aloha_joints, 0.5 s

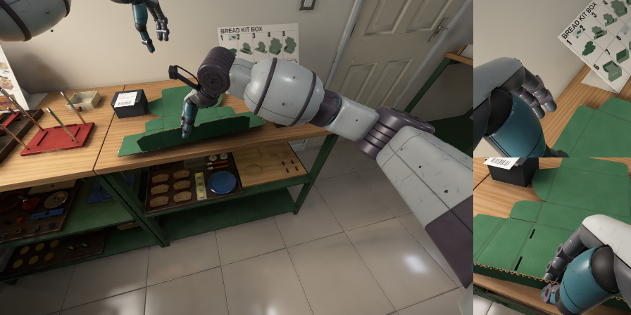R joints 101 34 -67 105 65 -75 73, 745 39 927, -26 41 -87, 97 6 -25, 0, tips 23 50 152, 30 67 153, 6 73 154. L joints 128 29 -78 67 81 -60 10, 994 83 1143, 15 -8 -99, -86 48 -17, 61, tips 21 -17 153, 30 -99 155, 6 -99 155. Torso joints 369. Base. Camera 234 -18 1318, 67 -16 -73, -23 -97 0
[2.231, 0.503, -1.363, 1.171, 1.411, -1.043, 0.183, 0.52, 0.021, -0.017, 0.153, 0.030, -0.099, 0.155, 0.006, -0.099, 0.155, 1.764, 0.597, -1.163, 1.828, 1.127, -1.314, 1.275, 0.00, 0.023, 0.050, 0.152, 0.030, 0.067, 0.153, 0.006, 0.073, 0.154, 0.369, 0.000, 0.000, 0.000]

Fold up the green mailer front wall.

[2.231, 0.504, -1.363, 1.171, 1.411, -1.043, 0.182, 0.52, 0.021, -0.017, 0.153, 0.030, -0.098, 0.155, 0.006, -0.098, 0.155, 1.750, 0.542, -1.162, 1.687, 1.290, -1.395, 1.225, 0.00, 0.026, 0.074, 0.142, 0.029, 0.053, 0.147, 0.007, 0.065, 0.151, 0.369, 0.000, 0.000, 0.000]
